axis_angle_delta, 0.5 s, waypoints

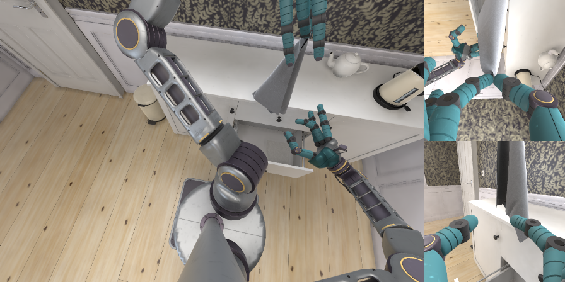R 289 496 986, -84 53 12, 54 84 0, 65, tips 0 -48 232, 37 163 207, 0 45 235, -37 163 207. L 149 639 1377, 50 -4 -87, 7 100 0, 0, tips 0 13 232, 37 -124 232, 0 -14 236, -37 -124 232. Camera -38 62 1740, -7 36 -93, 98 19 0

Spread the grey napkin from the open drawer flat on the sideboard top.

right position: -1.3 1.0 0.2; rotation: 0.52 0.86 0.00 2.0; gripper: 4.3; thumb: 0.0 1.2 0.0; index: 0.0 0.1 -0.1; middle: 0.0 -1.2 0.0; ring: 0.0 0.1 -0.1
left position: 0.0 0.0 0.0; gripper: 0.0; thumb: 0.0 -1.3 -0.5; middle: 0.0 2.1 -0.9
